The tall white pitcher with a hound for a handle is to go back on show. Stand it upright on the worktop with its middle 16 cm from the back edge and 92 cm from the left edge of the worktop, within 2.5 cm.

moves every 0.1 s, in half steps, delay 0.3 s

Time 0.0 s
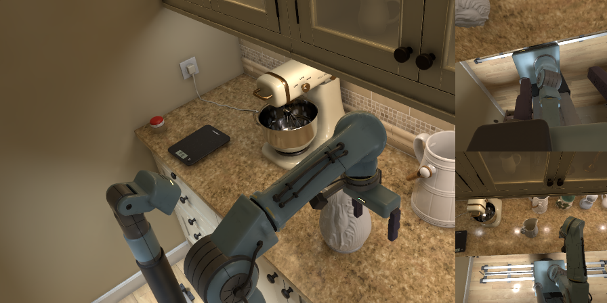C537 R532671399500600500557500418072e467643355

hold
B500502500
B500506500
B500512500
B500519500
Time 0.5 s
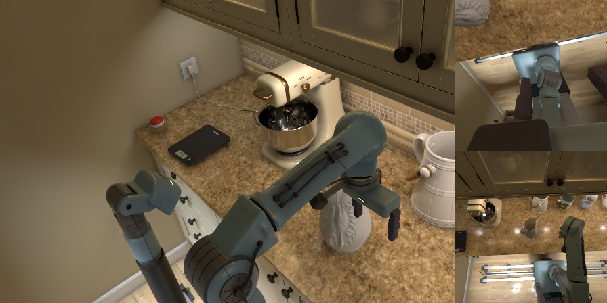C537 R532671399500600500557500418072e467643355

B500525500
B500531500
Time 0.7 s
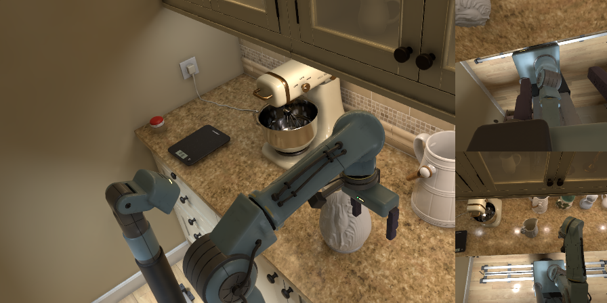C537 R531671400500600500557500418072e466643356

B500536500
B500542500
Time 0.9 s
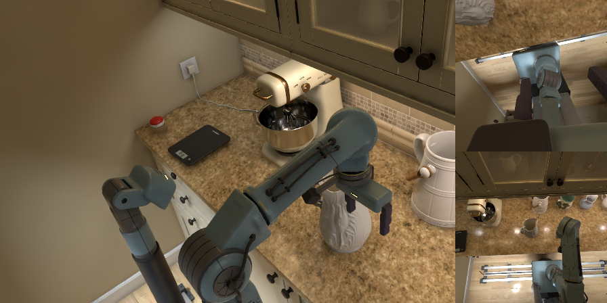C537 R529671404500600500557500418072e464643359

B500547500
B500551500
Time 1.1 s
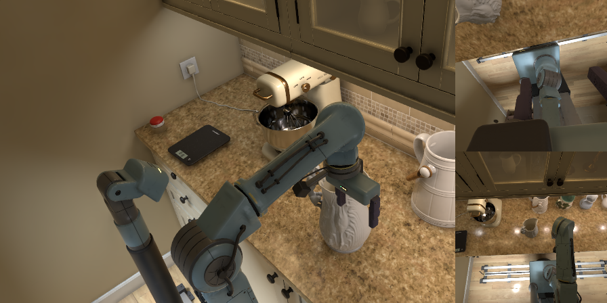C537 R525671410500600500557500418072e460643365

B500555500
B500559500
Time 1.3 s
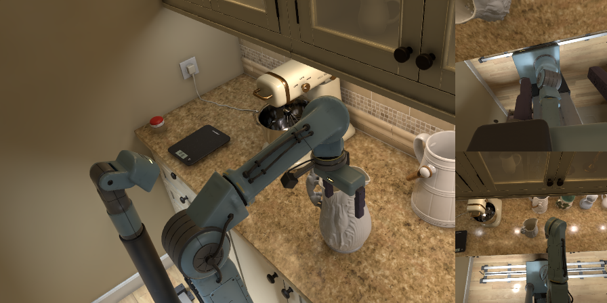C537 R519671417500600500557500418072e455643372

B500562500
B500566500
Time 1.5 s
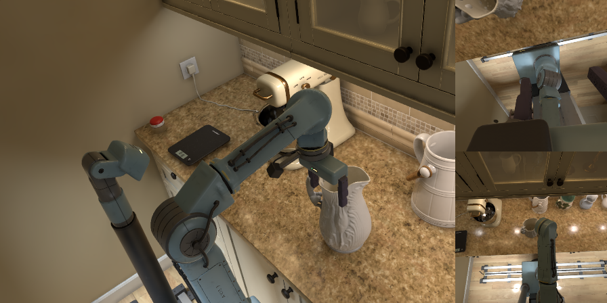C537 R513671427500600500557500418072e449643381

B501567501
B501569501
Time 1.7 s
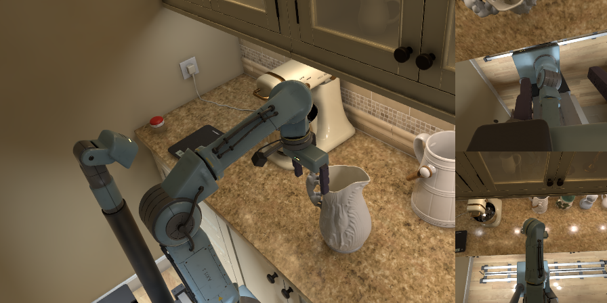C537 R505671438500600500557500418072e442643391

B500570500
B500571500
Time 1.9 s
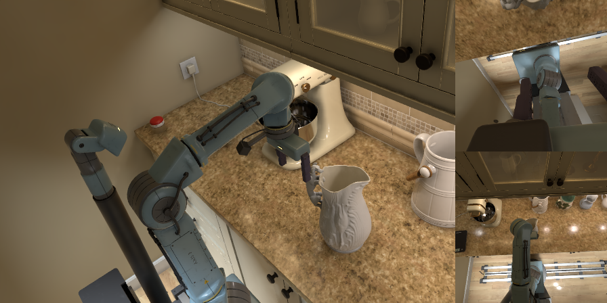C537 R497671450500600500557500418072e434643403

B500570500
B500570500
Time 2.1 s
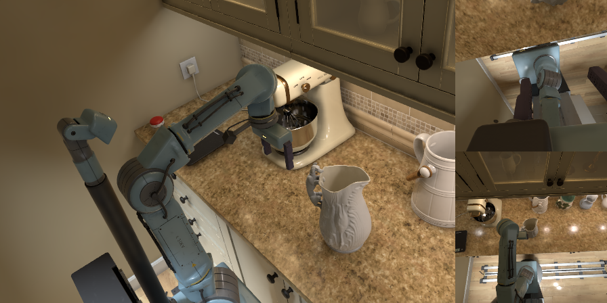C537 R488671462500600500557500418072e425643416

B500569500
B500567500
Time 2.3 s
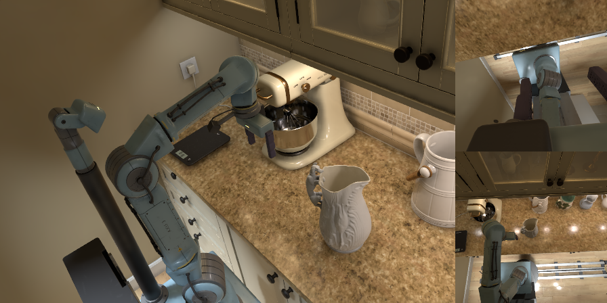C537 R479671475500600500557500418072e416643429

B501565500
B501562500
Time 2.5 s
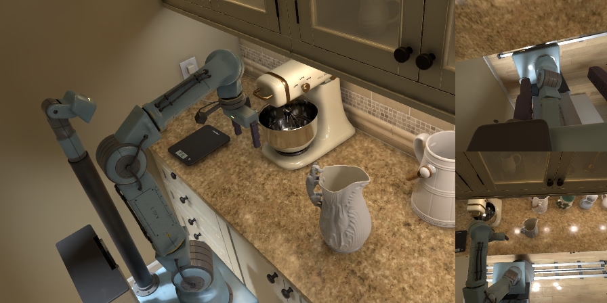C537 R470671488500600500557500418072e408643441

B500560500
B500556500
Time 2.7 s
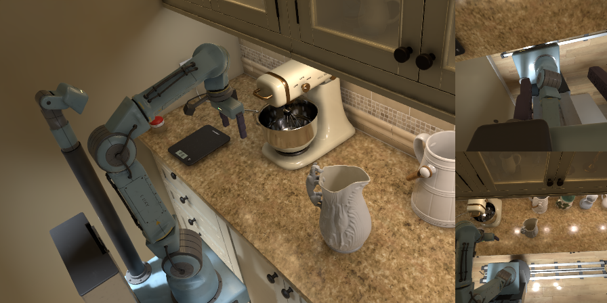C537 R462670500500600500557500418072e399643453

B500551500
B500548500
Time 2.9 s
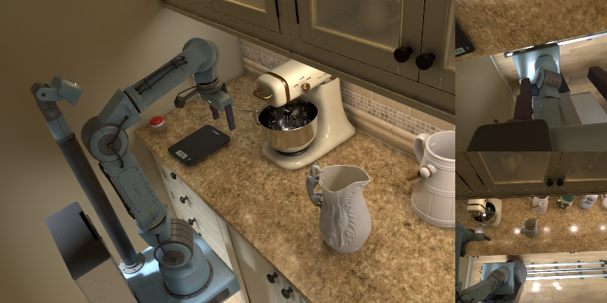C537 R455671511500600500557500418072e392643465

B500543500
B500537500
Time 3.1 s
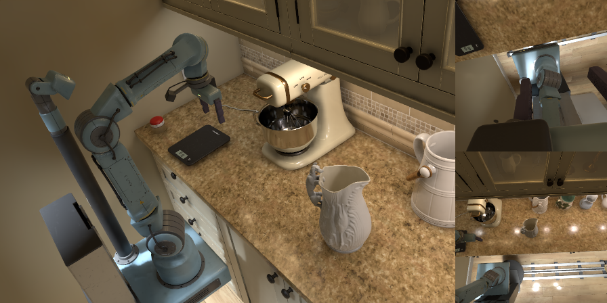C537 R448671521500600500557500418072e384643475

B500532500
B500526500
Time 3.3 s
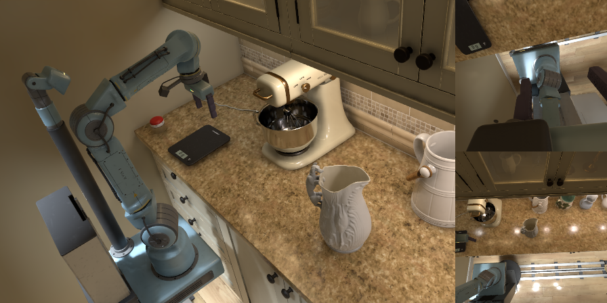C537 R442671529500600500557500418072e378643484

B500520500
B500514500
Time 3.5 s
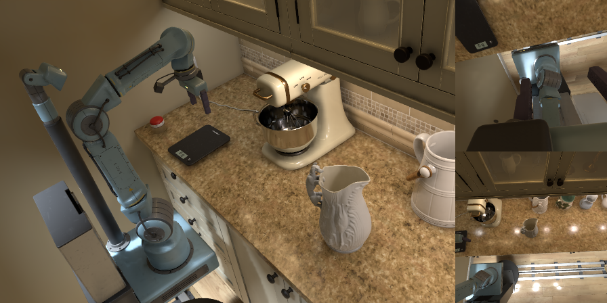C537 R438671536500600500557500418072e373643491

B500508500
hold
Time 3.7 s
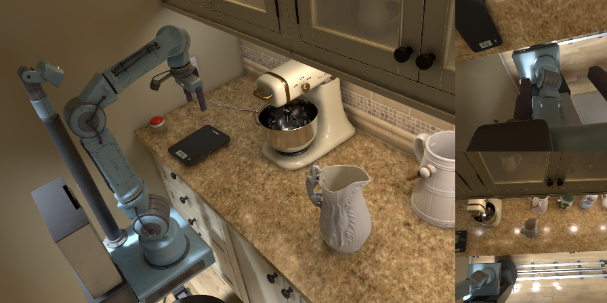C537 R434671540500600500557500418072e370643495

hold
hold
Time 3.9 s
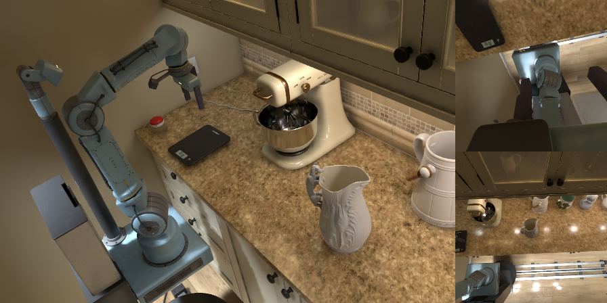C537 R433671542500600500557500418072e368643498

hold
R502500497500500500460
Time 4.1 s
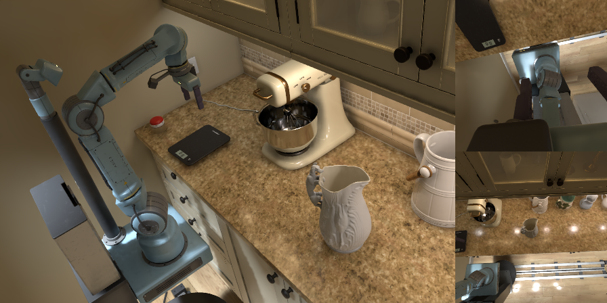C537 R433671542500600500557500418072e368643499

R504500493501502498500
R507502488
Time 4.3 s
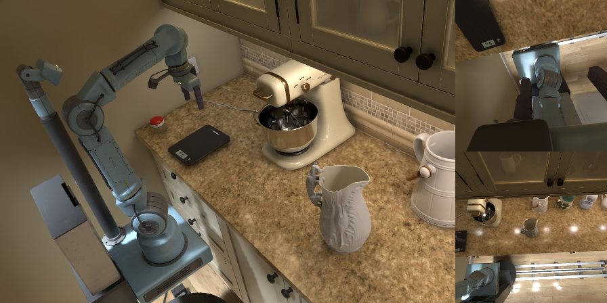C537 R433671542500600500557500418072e368643499

R511502483500504496500
R518500478502504494500
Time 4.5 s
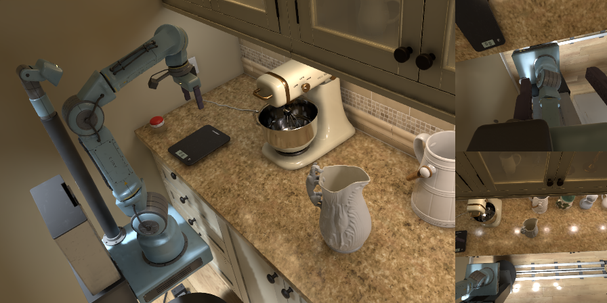C537 R433671542500600500557500418064e368643499

R520498472503506495500
R526498467502506494500
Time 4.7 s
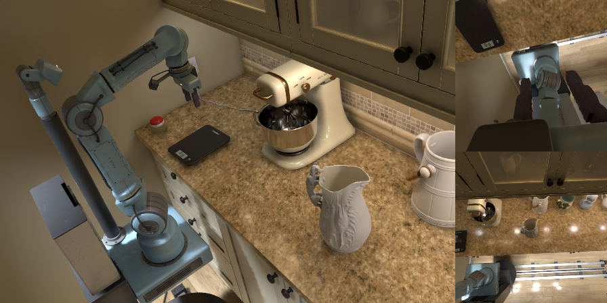C537 R434671540501600501556500417038e367643499

R528498463503508492500
R530498460504508490500
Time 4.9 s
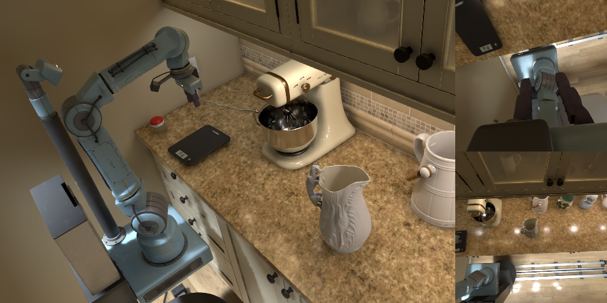C537 R436671538503600502555499416032e367643498

R533498455504508490500
R537498452504510490500
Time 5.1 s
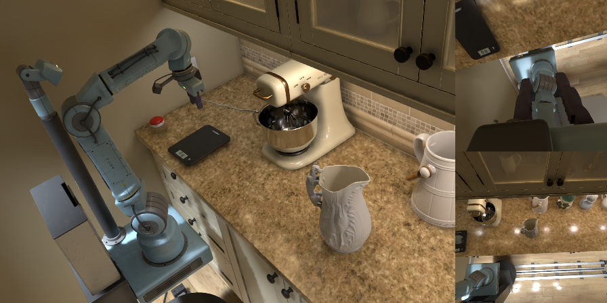C537 R439670534506600502552499415032e366643498

R541498450504510490500
R544498450503510488500
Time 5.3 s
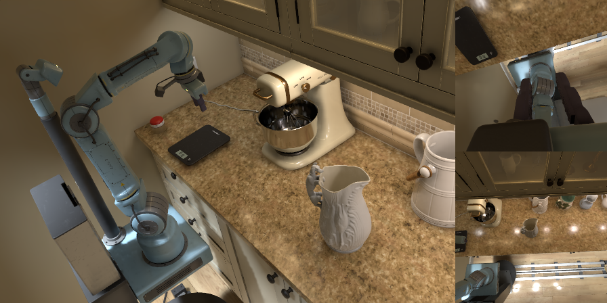C537 R442670529509600504550499413032e365643498

R546500446503512488500
R548502443505512489500
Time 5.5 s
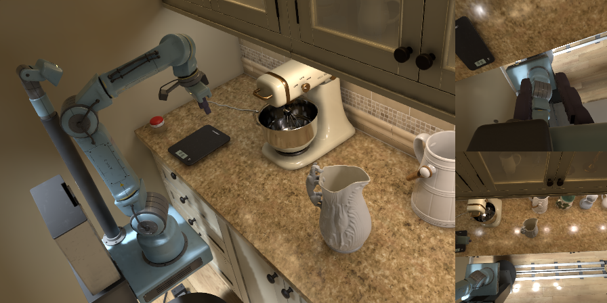C537 R447670524513599505546498411032e365643498

R550504439506512487500
R551504438504512486500
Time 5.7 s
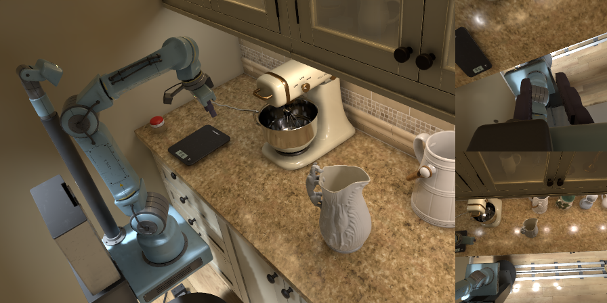C537 R452670519518598505543497410032e366643498

R548502438504512486500
R552504436504512486500
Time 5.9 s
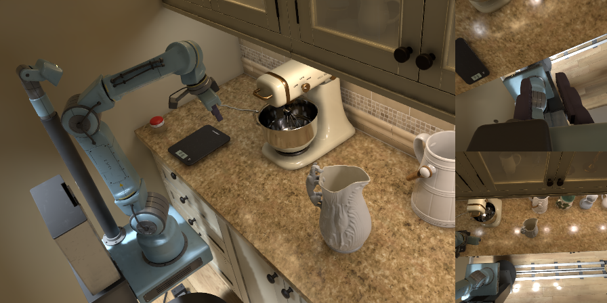C537 R457670512522597506539497408032e368643498

R554506437504512486500
R557506436506514487500
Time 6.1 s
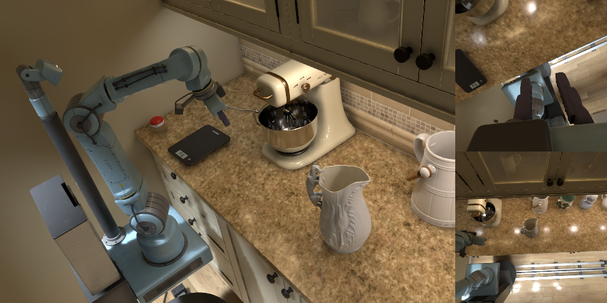C537 R462671505527596507534497406032e369642498

R559504436506514487500
R560506434504512486500
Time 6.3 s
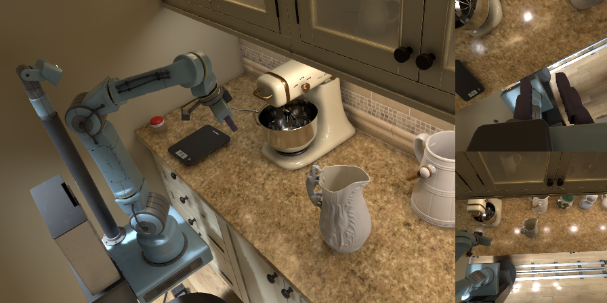C537 R468671498532594507530497405032e372642497

R559508433503512488500
R558510435503512488500
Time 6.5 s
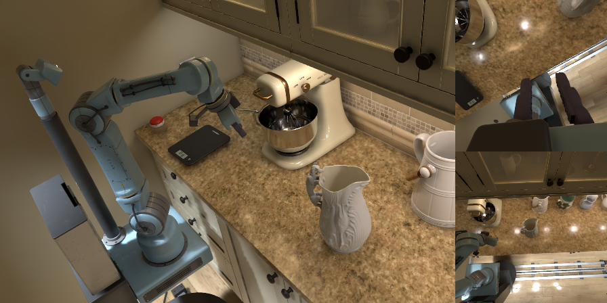C537 R474672491537593508525498403032e375642497

R561512437504512486500
R559514440505510489500
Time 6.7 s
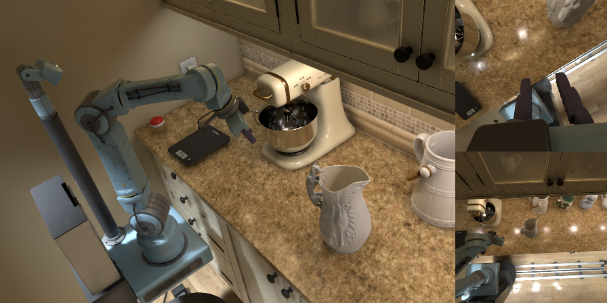C537 R481672484542591507520498402032e380641496

R557514444505510489500
R556514445504510490500
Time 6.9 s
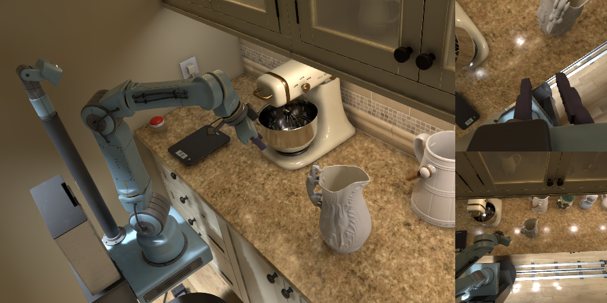C537 R488674477546589507516499401032e385641495

R554514449502508489500
R553518453502508489500
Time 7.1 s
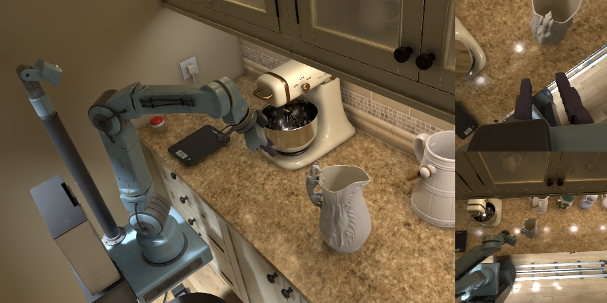C537 R494675470550587506512500401032e391641493

R550522454503508492500
R549524460502506494500
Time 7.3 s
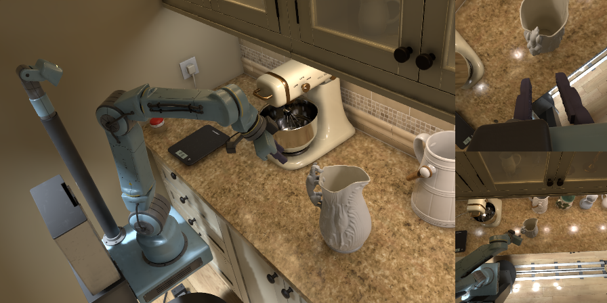C537 R500677465553585506509501400032e396642492

R548526464502506494500
R543526470502504494500e537512479
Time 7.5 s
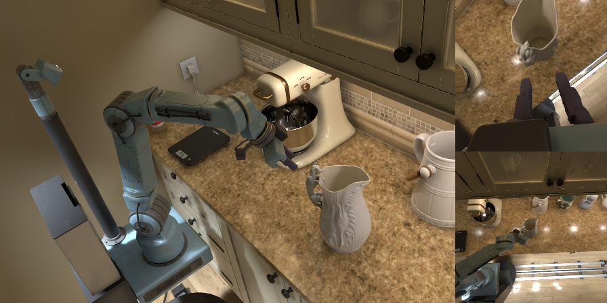C537 R506679459556583505506502400032e401643490

R539528472502504497500e534512476
R536526477
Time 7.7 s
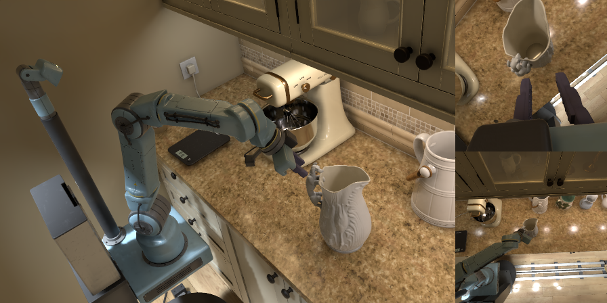C537 R511681455558582504504502400032e407644488

R536528485501500498500
R532526490
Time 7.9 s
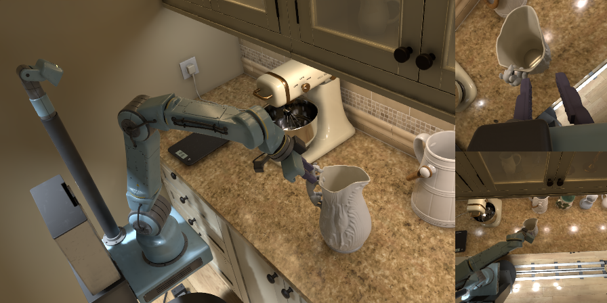C537 R516685452559581504502503400032e411645486

R526524493
R520522498
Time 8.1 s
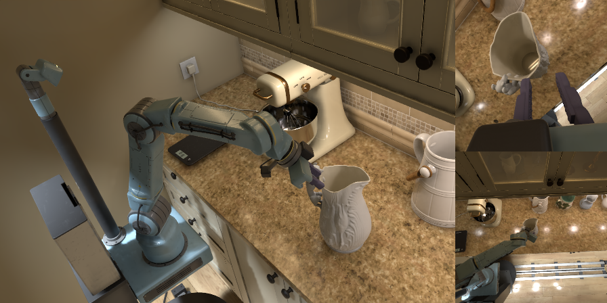C537 R520687450559580504502504400032e415647484

R514516500
R510512499
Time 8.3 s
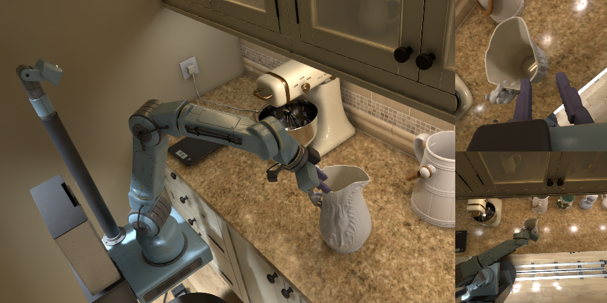C537 R523690448560580504502504400032e419648482

R506508502
hold
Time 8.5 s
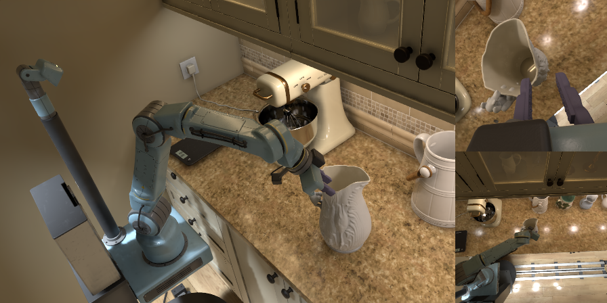C537 R525692448560580504502504400032e421649482

R500500500
hold
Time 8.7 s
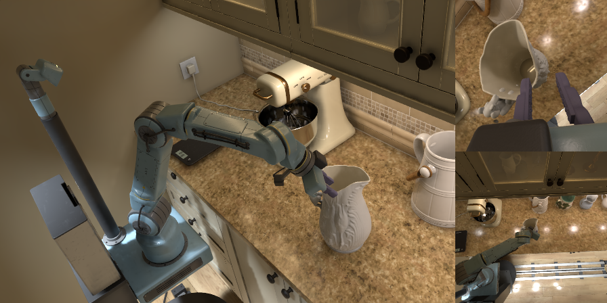C537 R526694448560580504502504400032e422649481

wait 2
R502502501
R502504501
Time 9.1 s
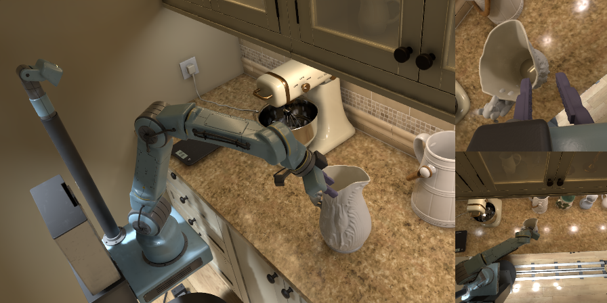C537 R526694448560580504502504400032e422649481

R504506500
R507508500
R509510501
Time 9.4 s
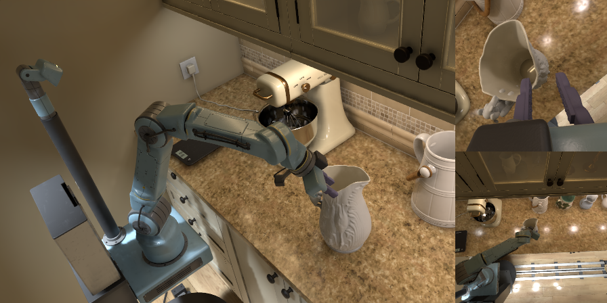C537 R527694448560580504502504400032e422650481

R506510502
R504510500
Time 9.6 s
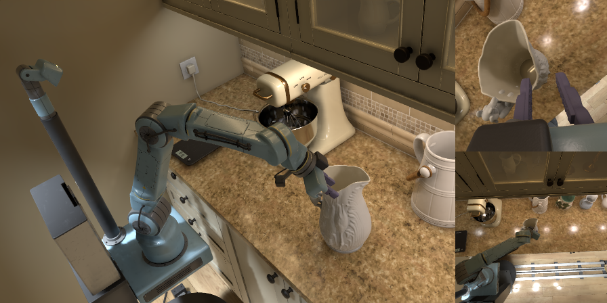C537 R527695448560580504502504400032e423650481

R507510500
R507510500
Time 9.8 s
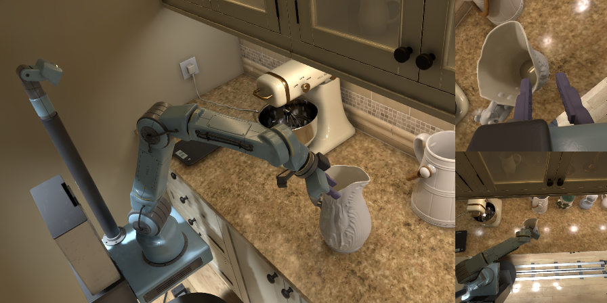C537 R528696449560580504502504400032e423650481

R507510500
R506510502
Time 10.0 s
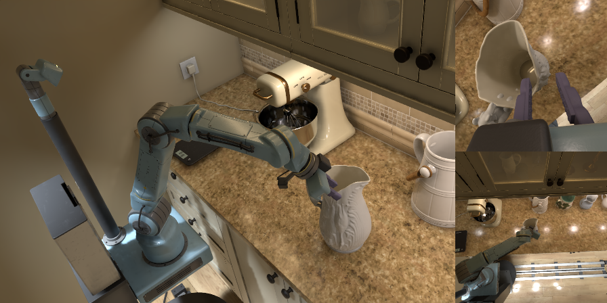C537 R528697449560580504502504400032e424650481

R506510502
R507510500
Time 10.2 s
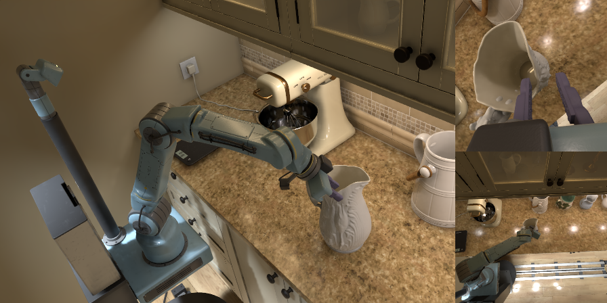C537 R529698449560580504502504400032e425651481

R507508500
R507508500
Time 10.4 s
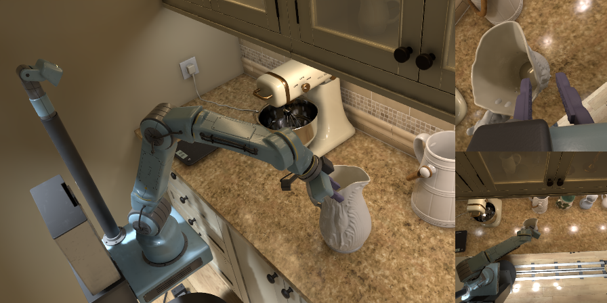C537 R530699449560580504502504400032e425651481

R506508499
R507510500
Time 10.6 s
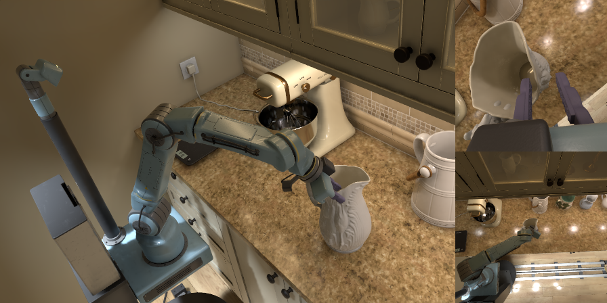C537 R531700449560580504502504400032e426651480

R507510500
R507508500
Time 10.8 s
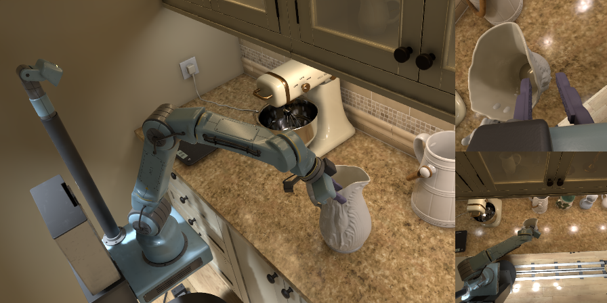C537 R532701449560580504502504400032e427652480

R507508497
R506510499
